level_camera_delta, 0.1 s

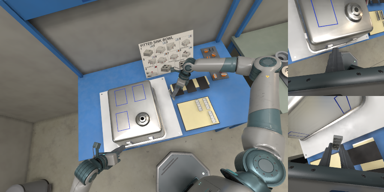R 94 921 397, -33 89 -32, 30 42 85, 25. L -232 811 33, 31 87 38, 93 -35 4, 0. Base. Camera 1018, -12 91 39, 99 13 0

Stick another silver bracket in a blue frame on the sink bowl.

R465489518520480525477 L500500500 B500500500
